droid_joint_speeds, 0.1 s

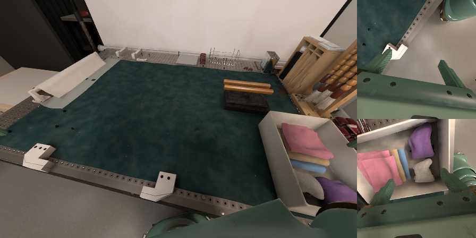R joints 87 139 -71 136 -111 109 -101, 168 -505 994, 0 0 -100, -91 42 0, 103. L joints 124 84 -93 122 147 -129 -3, 386 392 1033, 5 0 -100, -100 -1 -5, 106. Torso joints 259. Base. Camera 174 -18 1289, 63 -15 -76, -23 -97 0

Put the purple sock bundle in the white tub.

[0.12, -0.54, 0.29, 0.17, -0.12, 0.43, 0.61, 0.07, -0.01, 0.00, -0.01, 0.00, -0.02, 0.02, -0.01, 0.04, 0.004, 0.000, 0.000, 0.00]
